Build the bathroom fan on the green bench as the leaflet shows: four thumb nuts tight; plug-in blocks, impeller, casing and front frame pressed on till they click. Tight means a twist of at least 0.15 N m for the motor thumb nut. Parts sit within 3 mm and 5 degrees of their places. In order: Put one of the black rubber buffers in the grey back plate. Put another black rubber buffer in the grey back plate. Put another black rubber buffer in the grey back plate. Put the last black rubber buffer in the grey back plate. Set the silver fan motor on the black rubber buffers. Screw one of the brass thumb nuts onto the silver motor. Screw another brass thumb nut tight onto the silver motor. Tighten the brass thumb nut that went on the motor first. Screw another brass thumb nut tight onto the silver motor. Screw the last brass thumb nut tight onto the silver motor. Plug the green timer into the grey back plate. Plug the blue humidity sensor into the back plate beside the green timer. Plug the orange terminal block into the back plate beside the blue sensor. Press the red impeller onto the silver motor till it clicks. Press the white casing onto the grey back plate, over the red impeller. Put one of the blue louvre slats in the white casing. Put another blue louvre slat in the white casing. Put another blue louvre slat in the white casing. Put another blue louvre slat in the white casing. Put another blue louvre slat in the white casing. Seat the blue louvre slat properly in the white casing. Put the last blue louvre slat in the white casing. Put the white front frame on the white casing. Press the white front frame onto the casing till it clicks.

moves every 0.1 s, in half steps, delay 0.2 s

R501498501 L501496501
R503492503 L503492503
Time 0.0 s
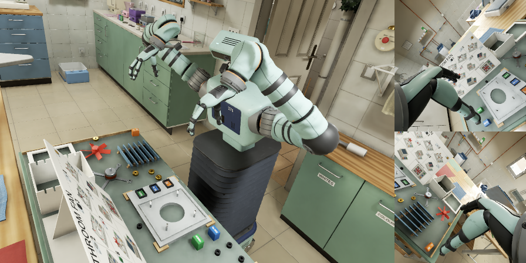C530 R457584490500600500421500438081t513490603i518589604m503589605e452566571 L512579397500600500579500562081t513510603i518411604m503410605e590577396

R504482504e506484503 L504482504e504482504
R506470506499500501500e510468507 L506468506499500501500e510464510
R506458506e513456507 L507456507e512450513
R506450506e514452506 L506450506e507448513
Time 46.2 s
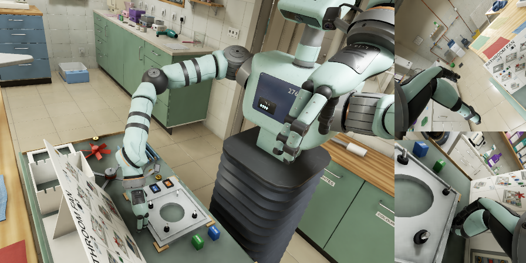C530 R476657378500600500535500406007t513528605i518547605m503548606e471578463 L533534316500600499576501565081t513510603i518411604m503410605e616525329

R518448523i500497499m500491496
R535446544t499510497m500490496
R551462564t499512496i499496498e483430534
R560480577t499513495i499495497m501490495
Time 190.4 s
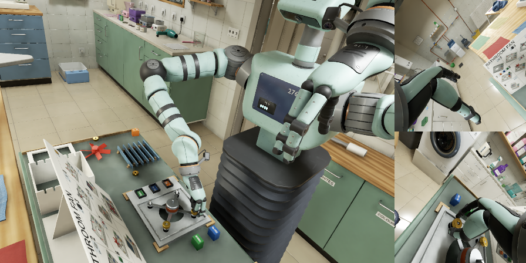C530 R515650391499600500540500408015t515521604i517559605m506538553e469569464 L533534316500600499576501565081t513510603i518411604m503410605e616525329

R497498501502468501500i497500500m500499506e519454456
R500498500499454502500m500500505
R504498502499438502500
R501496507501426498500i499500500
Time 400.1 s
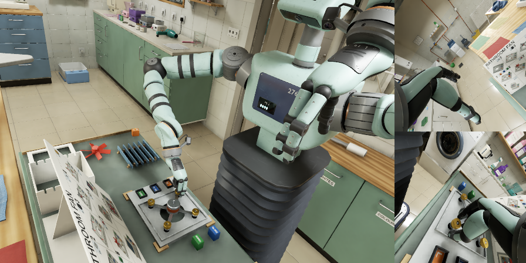C530 R501650411501600501539500408020t512517604i513562605m505536562e467578494 L533534316500600499576501565081t513510603i518411604m503410605e616525329

R500496500499528502500
R500496500498518499500
R502498501
R502498501500502500500
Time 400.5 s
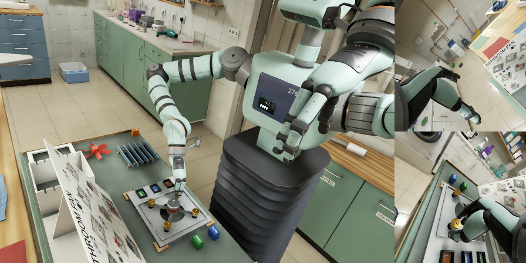C530 R501650411500600500515500401020t512517604i513562605m505536562e469584498 L533534316500600499576501565081t513510603i518411604m503410605e616525329

hold
hold
Rt501503500i500498500
R503498503499502502500t501505500i500496500
R504500502t500505500i500496500
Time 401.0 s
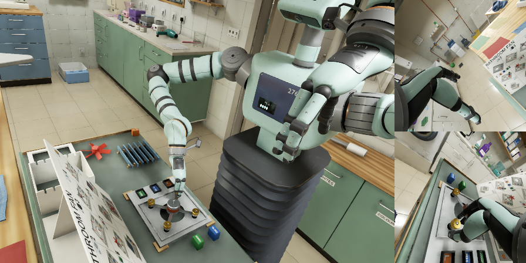C530 R501650410501600500511500401020t512517604i513562605m505536562e470585499 L533534316500600499576501565081t513510603i518411604m503410605e616525329

R502500501500502500500t500504500i500496500
R502498501500504500500t500504500i500496500
R501496503500510500500t500504500i500496500
R501496503500518500500t500504500i500496500
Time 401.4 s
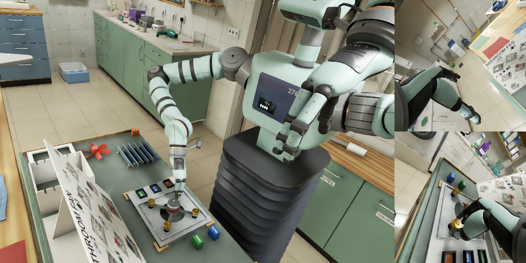C530 R501650411500600500510500400013t513522604i513558605m505536562e470586499 L533534316500600499576501565081t513510603i518411604m503410605e616525329

R501498503500530500500t500504500i500501500
R501498503499540502500t500504500i500501500
R501498503499546502500t501508498i501490498
R502498501500548500500t503523490i504473489m500500498
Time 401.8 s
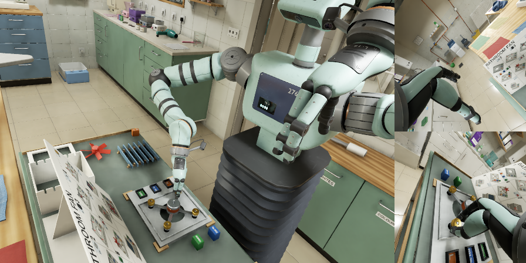C530 R501650411501600500492500400008t513526605i513557606m505536562e472590500 L533534316500600499576501565081t513510603i518411604m503410605e616525329

R502498501500548500500t506536480i508461478m500500497
R501498503499544502500t508538476i508460474
R501496503499526502500t510538476i507460474m500500497
Rt513538476
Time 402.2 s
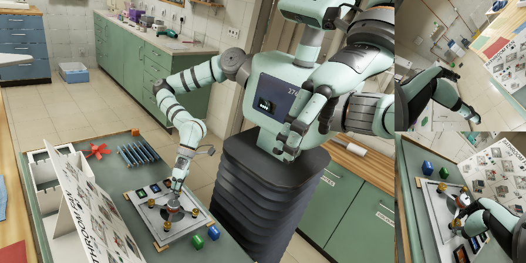C530 R501650410501600500458500409004t508528604i514554605m505537560e476599499 L533534316500600499576501565081t513510603i518411604m503410605e616525329

R498496504t515538476m500500497
R498496504502502501500i507462475
hold
Rt516538476m500500498
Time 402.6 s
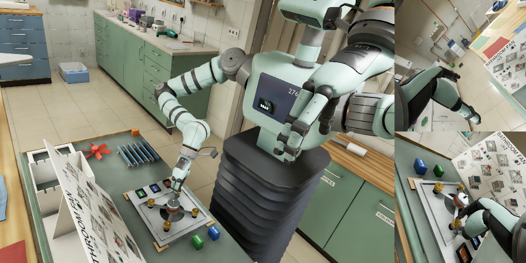C530 R501650411500600500451500413003t506529603i515554605m505537557e478602498 L533534316500600499576501565081t513510603i518411604m503410605e616525329

R499496502500502500500
R500496504500520500500
R500496504500540500500t517538475i507462476m500501498
R500496504500550500500
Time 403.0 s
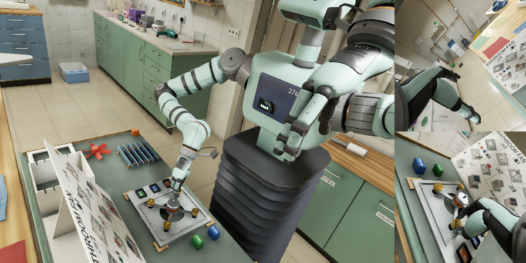C530 R501650410500600500448500415004t506529603i515554605m505537555e478603497 L533534316500600499576501565081t513510603i518411604m503410605e616525329

R500496504501548503500e534544473
R508496501500530500500
R512496499499488497500t507522485i508468477
hold
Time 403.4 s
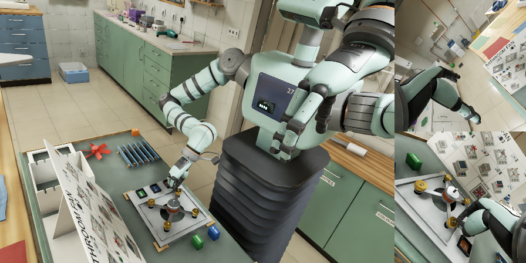C530 R499650412499600500424499435000t510543598i514546603m505538553e484611494 L532534316500600499576501565081t513510603i518411604m503410605e616525329

hold
Rt509520486i508469478
Rt509518488i507469478
hold
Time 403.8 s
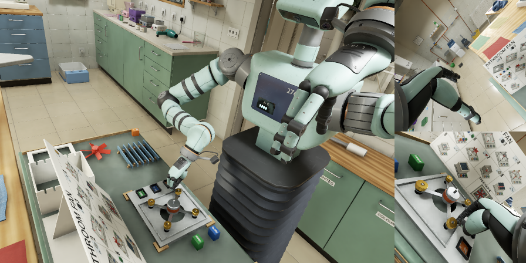C530 R498650411500600500427499432000t508548596i514544602m505538553e483609495 L532534316500600499576501565081t513510603i518411604m503410605e617525329

Rt509518487i507469477
R506496501500500500500t509519487i507469477
hold
hold
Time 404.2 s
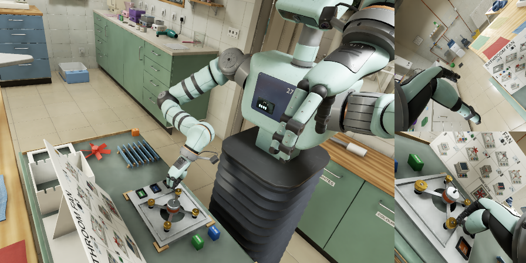C530 R498650411500600499427499432000t508549596i515543603m505538553e483609495 L532534316500600499576500565081t513510603i518411604m503410605e617525329

Rt509519486
hold
R514496502t509516488i506474481
R521496503501496498500t506501499i502489493m500498503
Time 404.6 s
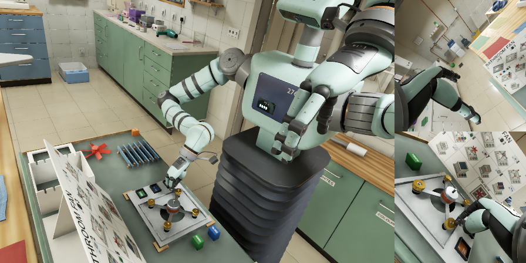C530 R497650411499600499426499432000t508549596i515540602m505539553e483609495 L532534316500600499576501565081t513510603i518411604m503410605e617525329

R523496502t504480507i499510502m500498507
R521496503t503471508i498518503m500498508
Ri498517502
Rt506477505i499513501
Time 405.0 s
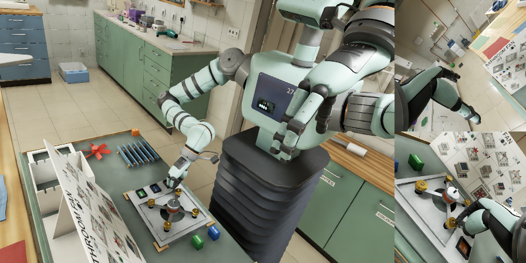C530 R498650411499600500427499432000t508545597i515545603m505537556e483609495 L532534316500600499576501565081t513510603i518411604m503410605e617525329

Rt506487502i500504500m500500502
Rt502496500i500499500
Rt500501500
hold
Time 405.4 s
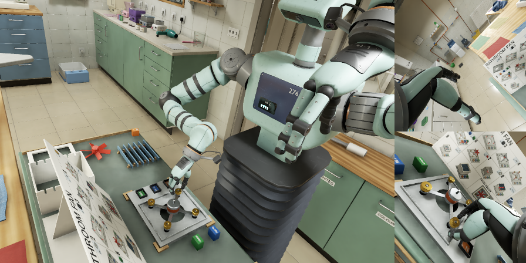C530 R500650411500600500428500431020t513517605i513562605m505536562e483610494 L533534316500600499576501565081t513510603i518411604m503410605e616525329

R501490503500496500500
R504474502500490500500
R503458497500484500500
R506450492500476500500
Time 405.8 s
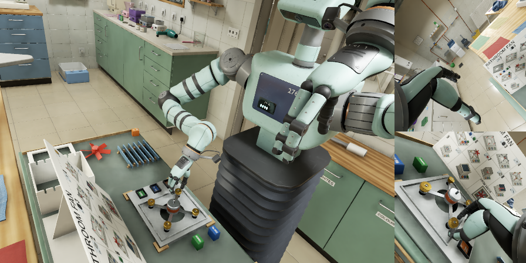C530 R500649411500600500429500429017t513518605i513560605m505536563e483609495 L533534316500600499576501565081t513510603i518411604m503410605e616525329

R509454484500472500500
R512468473500468500500
R518484464498466499500
R522494459498464499500
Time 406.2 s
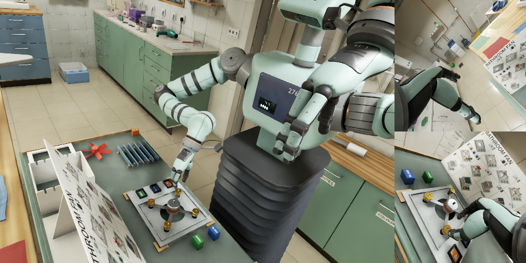C530 R501640408500600500443500418017t513519605i513560605m505536563e478604493 L533534316500600499576501565081t513510603i518411604m503410605e616525329

R523498458500464500500
R521500457500466500500
R522502455498466499500
R522502455498464499500
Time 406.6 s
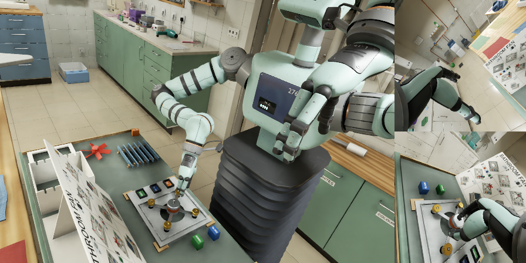C530 R506639399500600500467500405017t513519605i513560605m505536563e476600487 L533534316500600499576501565081t513510603i518411604m503410605e616525329

R523502458501464498500
R523500458500466500500e497482457
R523500458498466499500
R521500457498466499500
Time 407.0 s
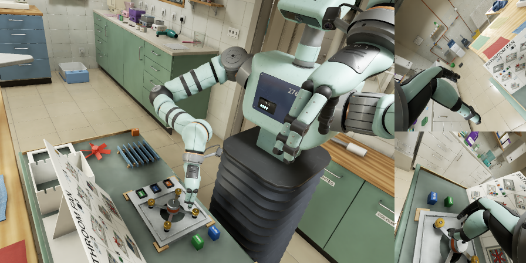C530 R511640389500600501494501400017t513519605i513560605m505536563e476598478 L533534316500600499576501565081t513510603i518411604m503410605e616525329

R521500457498464499500
R524500456498464499500
R523500458500466500500
R523502458500466500500
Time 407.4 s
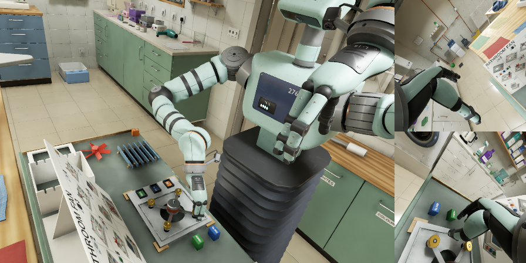C530 R515641380500600500517500402017t513519605i513560605m505536563e476595468 L533534316500600499576501565081t513510603i518411604m503410605e616525329

R519504462498468499500
R515512472498472499500
R510520482500476500500
R505522493500482500500
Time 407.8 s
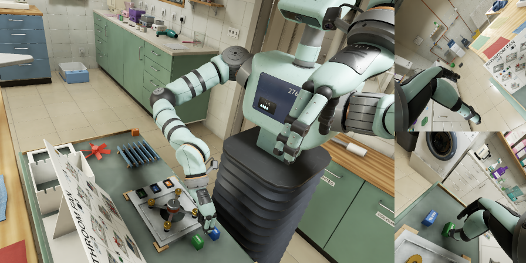C530 R520642370500600500542500409017t513519605i513560605m505536563e479592457 L533534316500600499576501565081t513510603i518411604m503410605e616525329

R502518501498490499500
R501512503498494499500
R501506503
hold
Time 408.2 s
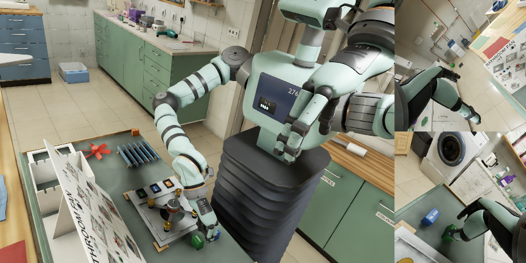C530 R521648367501600500554500416017t513519605i513560605m505536563e482594454 L533534316500600499576501565081t513510603i518411604m503410605e617525329

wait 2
Ri500501500
Rt499494501i500507502m500501508
Rt499484501i502518501m499510526
Rt500476499i502523499m497534539
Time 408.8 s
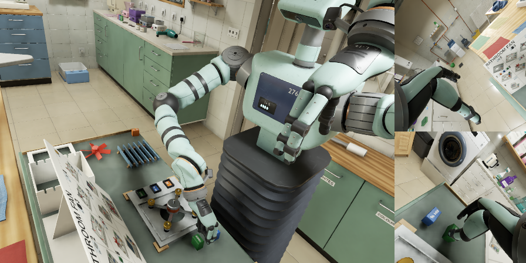C530 R521648367501600500555500417018t513518605i513561605m505536563e482595454 L533534316500600499576501565081t513510603i518411604m503410605e617525329

Rt500477497i505520497m499545532
Rm500541515
Rm500524502
Rm500511500
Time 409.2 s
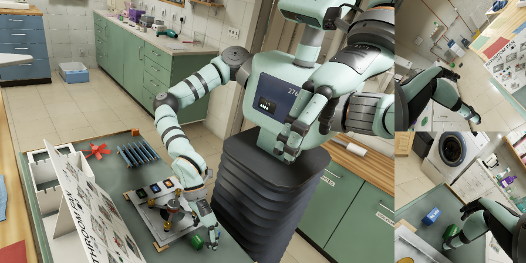C530 R521648367501600500555500417065t513497605i515584605m503565603e482595454 L533534316500600499576501565081t513510603i518411604m503410605e617525329

Ri500501500m500505500
Rm500502500
hold
R498498504t500507501i500495501m500498499
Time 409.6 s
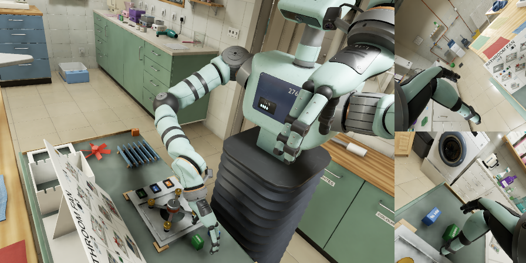C530 R521648367501600500555500417081t512490603i518589604m503589606e482595454 L533534316500600499576501565081t513510603i518411604m503410605e617525329

R492500503499496502500t500513501i500489501m500492499
R485504504499494502500t500516501i500488501m500488500
R487512505500494500500t500514500i500488500m500487500
R489516504500496500500t500506500i500490500m500487500
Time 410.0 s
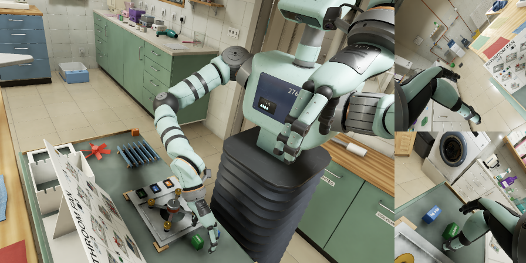C530 R520649367500600500557500418071t512499604i518581605m504584605e482595454 L533534316500600499576501565081t513510603i518411604m503410605e617525329

R495514502t500504500i500496500m500495500
R499512502i500497500m500495500
R501508503t501509500i500496500m500499500
R501504503t500501500i500499500m500499500
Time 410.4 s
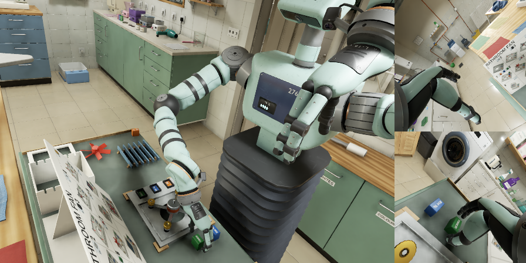C530 R518653367500600500559500419050t512508604i518571605m504572605e483596454 L533534316500600499576501565081t513510603i518411604m503410605e617525329

Rm500499500
Ri500501500
hold
hold
Rt500505500i500495500m500495500
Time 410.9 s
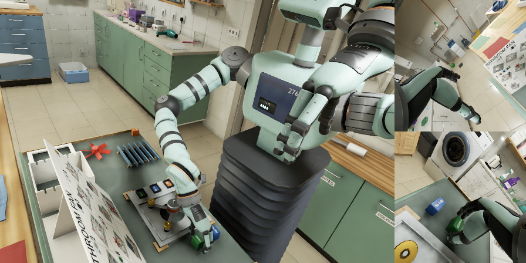C530 R518654367500600500559500419047t513510604i518569605m504569605e484597454 L533534316500600499576501565081t513510603i518411604m503410605e617525329

hold
Rt500505500i500495500m500495500
Rt500504500i500495500m500495500
Rt500504500i500495500m500495500
Ri500494500m500495500
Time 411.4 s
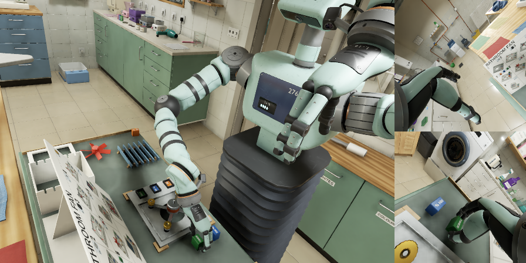C530 R518654367500600500559500419037t513515604i518564606m504564605e484597454 L533534316500600499576501565081t513510603i518411604m503410605e617525329

Rt500504500i500494500m500495500
Rt500504500i500494500m500495500
Rt500499500i500499500m500498500
Rt501508498i500494498m500498499
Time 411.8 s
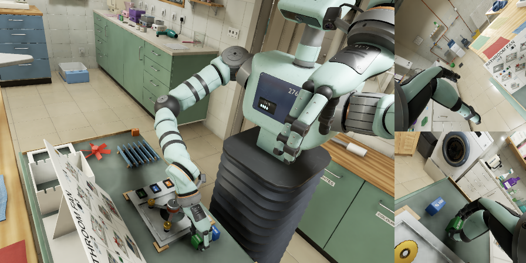C530 R518654367500600500559500419028t513518604i518558606m504559605e484597454 L533534316500600499576501565081t513510603i518411604m503410605e617525329

Rt501518495i499489496m500496498
Rt502526492i499484494m500493497
Rt502524493i499485495
Ri499484495m500492498
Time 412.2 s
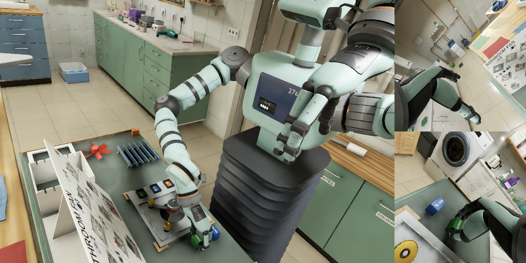C530 R518654367500600500559500419025t513519604i518556605m504557605e484597454 L533534316500600499576501565081t513510603i518411604m503410605e617525329

hold
Ri500484495
hold
R500488504
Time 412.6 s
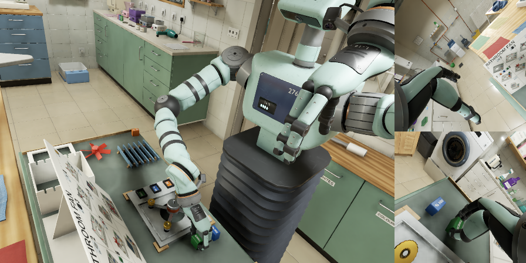C530 R518654367500600500559500419024t512519604i517556605m503557605e484597454 L533534316500600499576501565081t513510603i518411604m503410605e617525329

R500470504
R494452508
R484434517
R467432531
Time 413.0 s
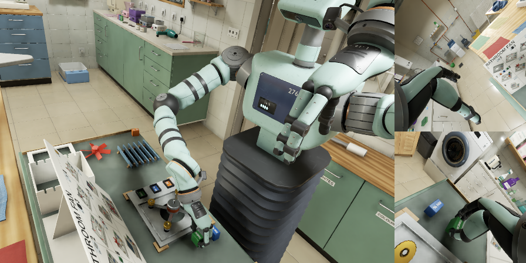C530 R518650368500600500558500419025t512519604i518556605m503557605e483596455 L533534316500600499576501565081t513510603i518411604m503410605e617525329

R446446548
R433464562
R426476570
R423484571
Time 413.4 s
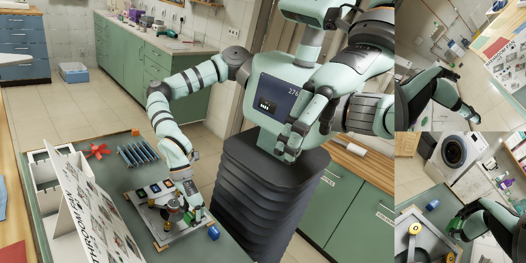C530 R509638375500600499558500419025t512519604i518556605m503557605e475588462 L533534315500600500576501565081t513510603i518411604m503410605e617525329

R423488571
R426488570t503524492m500493497
R424488569
R425494567502500501500
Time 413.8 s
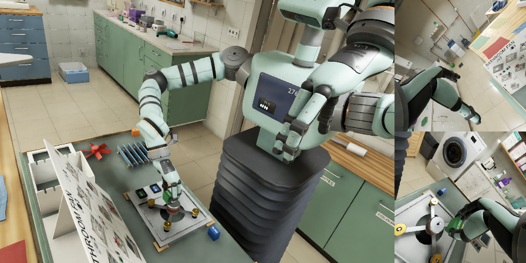C530 R492635390500600499558499419024t512519604i518556605m503557605e469585478 L533534316500600499576501565081t513510603i518411604m503410605e617525329

R426506568
R437522560
R456544540
R475552522
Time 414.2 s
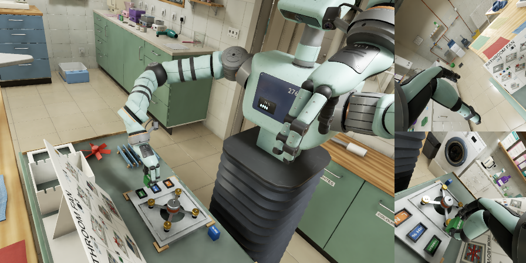C530 R475635405500600500558500419024t512520604i518556605m503557605e468582493 L533534316500600499576501565081t513510603i518411604m503410605e617525329

R492542509
R500528504
R502514501
R502506501
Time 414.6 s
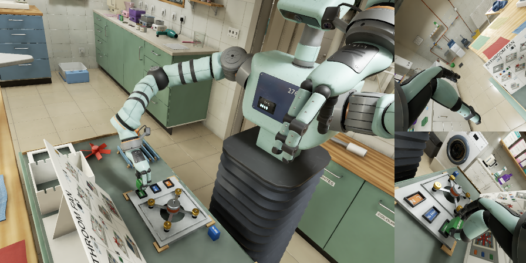C530 R471645409500600500559500419024t512520604i518556605m503557605e470587496 L533534316500600499576501565081t513510603i518411604m503410605e616525329

hold
hold
hold
hold
R502496501
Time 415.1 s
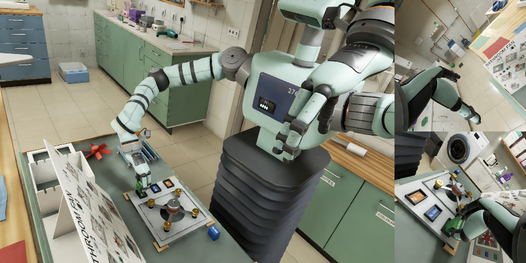C530 R471647409500600500558500419024t512520604i518556605m503557605e470588496 L533534316500600499576501565081t513510603i518411604m503410605e617525329

hold
R502496501
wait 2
R504498500497502501500
R508500497
R507504499
R504508502
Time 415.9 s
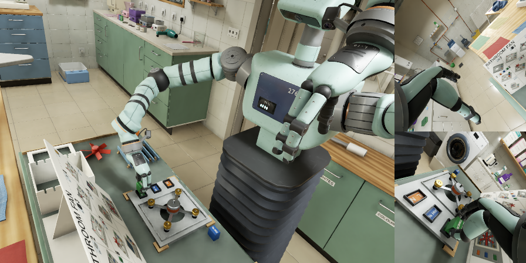C530 R471647409500600499558500418024t512520604i518556605m503557605e471588496 L533534316500600499576501565081t513510603i518411604m503410605e617525329

R501510503
R502510501
R502512501
R502514501
